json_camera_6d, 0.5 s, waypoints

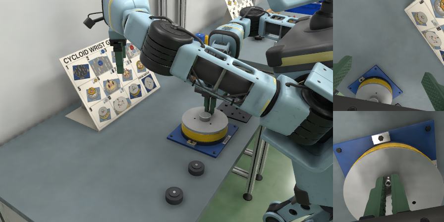R 160 -2 1115, 0 84 54, 84 29 -46, 10. L -144 -158 957, 1 84 55, -7 -54 84, 110. Base. Camera 688, 0 -84 -54
{"right": {"position": [0.160, -0.002, 1.115], "rotation": [0.547, -0.454, 0.703, 0.837, 0.293, -0.462], "gripper": 0.010}, "left": {"position": [-0.144, -0.158, 0.957], "rotation": [-0.998, 0.041, -0.052, -0.066, -0.545, 0.836], "gripper": 0.110}, "base": [0.000, 0.000, 0.000]}

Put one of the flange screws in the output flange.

{"right": {"position": [0.160, 0.001, 1.117], "rotation": [0.548, -0.450, 0.705, 0.837, 0.290, -0.464], "gripper": 0.000}, "left": {"position": [-0.144, -0.159, 0.958], "rotation": [-0.998, 0.041, -0.052, -0.066, -0.545, 0.836], "gripper": 0.110}, "base": [0.000, 0.000, 0.000]}
